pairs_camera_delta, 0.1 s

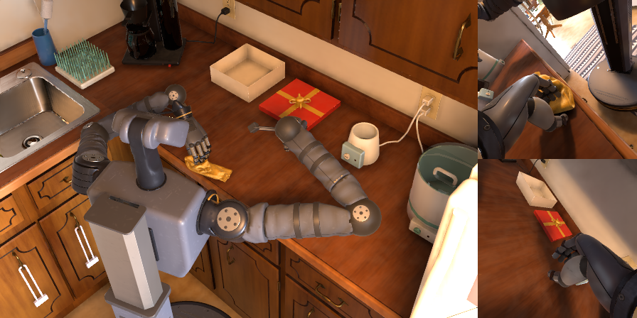R 153 -51 1746, 8 59 80, 16 -80 57, 25, tips 15 27 125, 21 67 126, 4 67 125, -13 67 122, -28 69 110. L -156 -9 1946, 9 74 66, -50 -54 67, 38, tips 15 -19 124, 21 -73 125, 4 -73 124, -13 -75 121, -27 -77 109. Camera 1381, -5 -70 -71

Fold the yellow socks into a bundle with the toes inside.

R: position x=+1 y=+0 z=+1 rotation rx=-0.1 ry=+0.0 rz=+0.0 grip=+1 thumb thumb_x=+0 thumb_y=+0 thumb_z=+0 middle middle_x=+0 middle_y=+1 middle_z=+0 ring ring_x=+0 ring_y=+0 ring_z=+0 little little_x=+0 little_y=+0 little_z=+0 | L: position x=+0 y=+3 z=+4 rotation rx=+0.2 ry=-0.3 rz=+0.3 grip=+2 thumb thumb_x=+0 thumb_y=-1 thumb_z=+0 index index_x=+0 index_y=-2 index_z=+0 middle middle_x=+0 middle_y=-1 middle_z=+1 ring ring_x=+0 ring_y=+1 ring_z=+0 little little_x=+0 little_y=+1 little_z=+0
